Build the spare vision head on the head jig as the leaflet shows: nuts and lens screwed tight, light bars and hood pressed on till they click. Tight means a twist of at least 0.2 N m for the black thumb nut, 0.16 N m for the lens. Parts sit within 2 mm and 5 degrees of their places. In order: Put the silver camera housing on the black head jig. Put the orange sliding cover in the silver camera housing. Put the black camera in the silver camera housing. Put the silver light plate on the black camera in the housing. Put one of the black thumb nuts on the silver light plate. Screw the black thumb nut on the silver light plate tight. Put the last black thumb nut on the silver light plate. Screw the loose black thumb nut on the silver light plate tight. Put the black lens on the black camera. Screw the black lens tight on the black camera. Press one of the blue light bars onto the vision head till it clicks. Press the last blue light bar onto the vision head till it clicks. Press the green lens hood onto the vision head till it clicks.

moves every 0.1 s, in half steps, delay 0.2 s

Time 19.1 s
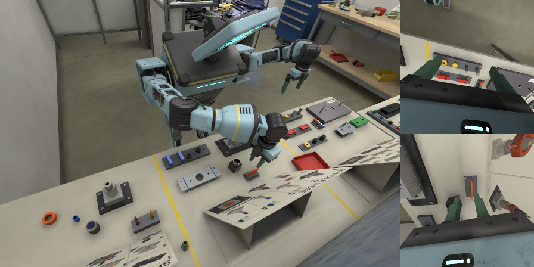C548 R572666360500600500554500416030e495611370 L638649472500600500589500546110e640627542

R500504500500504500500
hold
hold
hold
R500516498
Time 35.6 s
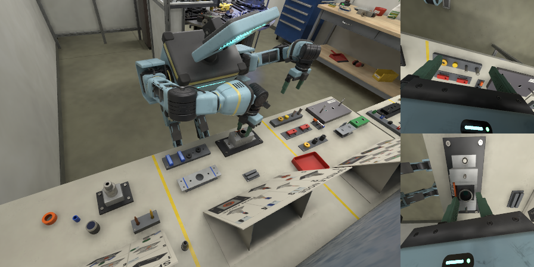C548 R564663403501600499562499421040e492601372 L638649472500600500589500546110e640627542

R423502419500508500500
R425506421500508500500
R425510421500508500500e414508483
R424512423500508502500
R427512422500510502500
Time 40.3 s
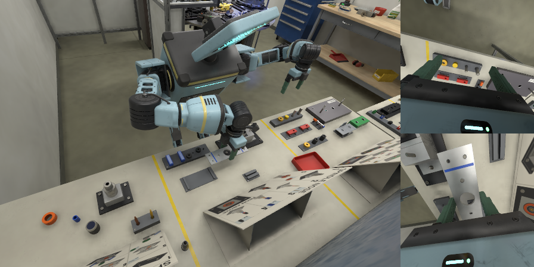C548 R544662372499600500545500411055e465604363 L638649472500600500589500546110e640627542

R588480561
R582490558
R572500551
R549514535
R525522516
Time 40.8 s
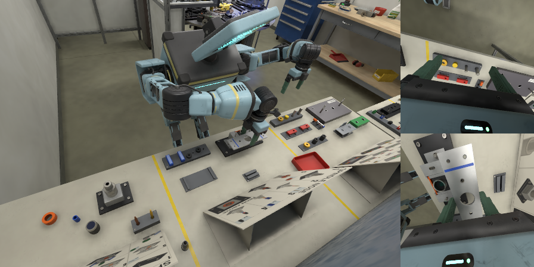C548 R567657388499600500545501411055e489600371 L638649472500600500589500546110e640627542

R509518504
hold
hold
hold
hold
hold
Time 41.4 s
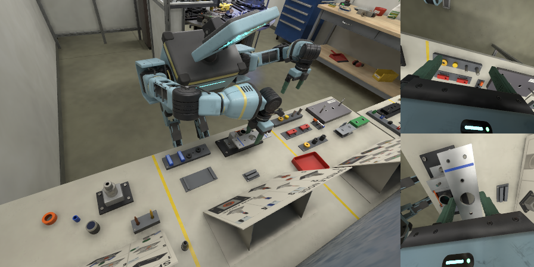C548 R572661391500600500545500411055e497603374 L638649472500600500589500546110e640627542

hold
R488500522
R477500544498500500500
R470500554
R473500551
R481500536e493486502
R489502520
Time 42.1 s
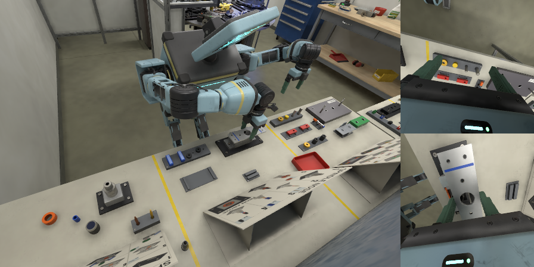C548 R567661400500600499545499411055e495601373 L638648472500600500589500546110e640627542

R496504509
R499508504
R500510500
R500512500
R500512500
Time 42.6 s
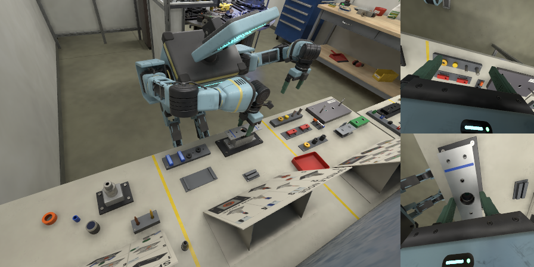C548 R565663404500600499545500411055e494600374 L638649472500600500589500546110e640627542

R500510500
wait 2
R500500500
hold
R500502500
R500508500
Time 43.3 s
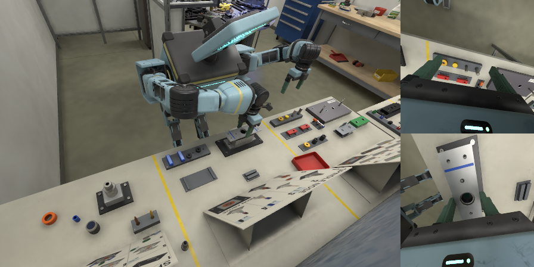C548 R565665404500600499545500411055e495601373 L638649472500600500589500546110e640627542

R500516500
R500518500
R500514500
R500508500
hold
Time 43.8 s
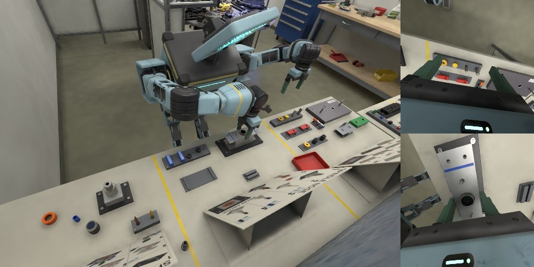C548 R565668404500600500545500411055e495603373 L638649472500600500589500546110e640627542

hold
R500504500498500500514
R500502500498500500511
hold
hold
hold
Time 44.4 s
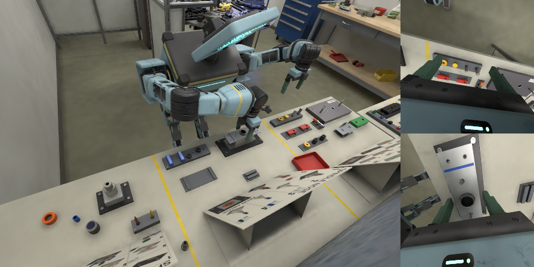C548 R565669404500600500545500411068e495603373 L638649472500600500589500546110e640627542

hold
hold
R492472498500496500500
R481448493500492500500
R453454482500486498500
R423476470500478500500
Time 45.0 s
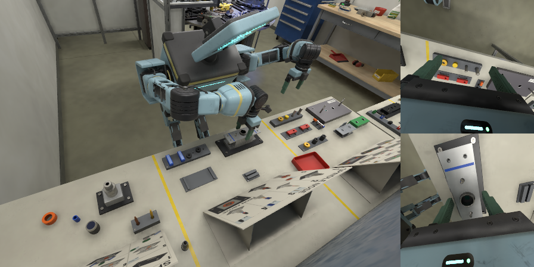C548 R565668404500600499545499411066e494602373 L638649472500600500589500546110e640627542

R406494464502476500500e407494467
R403504466502476500479e403502469
R405510466500476502500
R405516466500474502500
R406520464501474502500
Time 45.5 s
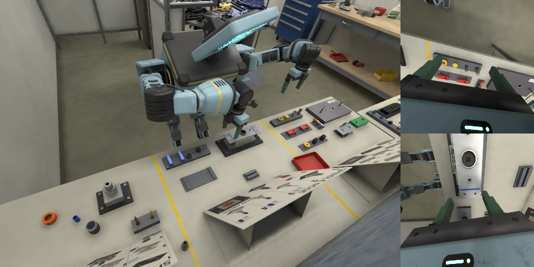C548 R545660397501600500562499421062e474599366 L638648472500600500589500546110e640627542

R405524466501476502500
R415530468500478502500e408522498
R426534473500480500500
R451534482500484500500
R473532491500488502500
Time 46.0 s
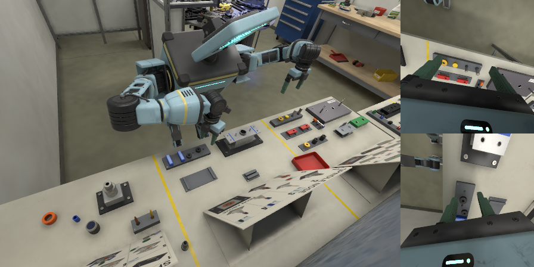C548 R520666388500600500578500438045e447606362 L638649472500600500589500546110e640627542

R491520496
R497508497
hold
hold
hold
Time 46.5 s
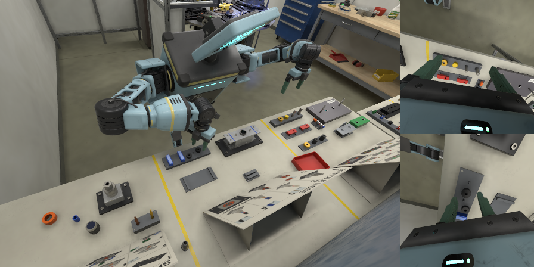C548 R513673385500600500584500445045e439611362 L638649472500600500589500546110e640627542

hold
R499520504
R499538506
R499538504
R500526500
hold
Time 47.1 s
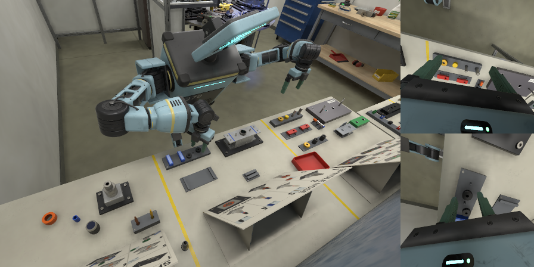C548 R512677385500600500583500445045e439613362 L638649472500600500589500546110e640627542

R500504500
R500500500
R500500500500498500460
R500500500500498500460
R500500500500500500464
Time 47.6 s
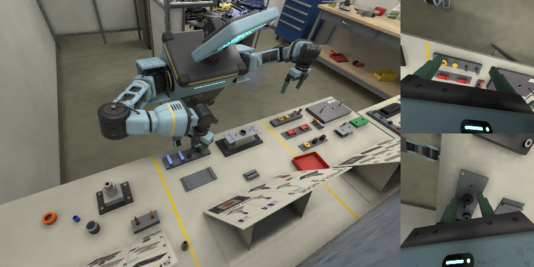C548 R512680385500600500583500445045e439615361 L638649472500600500589500546110e640627542

hold
hold
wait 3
R504476501500494500500
R511452505500484500500e509468504
R536442513500466500500
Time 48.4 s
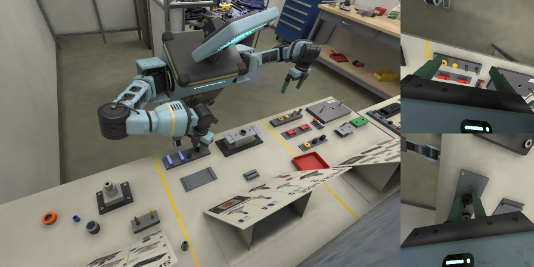C548 R512680385500600500584500445024e439615361 L638649472500600500589500546110e640627542

R563444522500450500500
R579452530502440500500
R589458533502438500500
R590466535500438500500e601482509
R592470535500436500500e597484514
